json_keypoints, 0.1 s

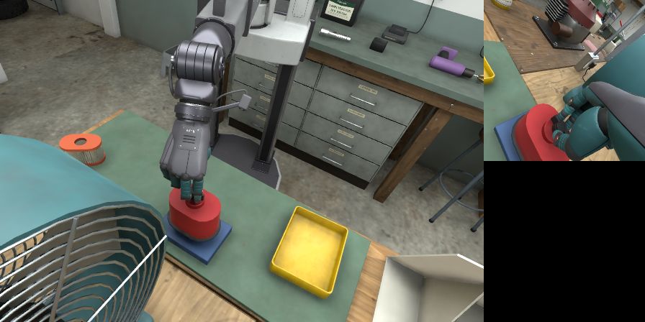R 780 111 159, 0 0 -100, 98 21 0, 9, tips 16 36 121, 23 62 122, 6 58 122, -7 29 64, -17 31 56. Camera 1111 240 610, -70 -10 -71, -28 95 13
{"arm": {"points": [780.0, 111.3, 279.3, 765.6, 107.9, 159.4, 794.3, 114.1, 159.3], "thumb": [15.9, 35.6, 121.4], "index": [23.3, 62.1, 122.1], "middle": [5.7, 57.7, 122.3], "ring": [-7.5, 29.1, 63.7], "little": [-16.8, 31.0, 56.2]}}

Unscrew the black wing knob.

{"arm": {"points": [781.3, 111.1, 281.1, 771.5, 107.9, 161.1, 790.1, 115.3, 161.1], "thumb": [15.0, 53.3, 114.2], "index": [22.6, 55.4, 120.9], "middle": [5.5, 49.4, 118.2], "ring": [-7.8, 29.3, 62.4], "little": [-16.5, 31.0, 57.5]}}
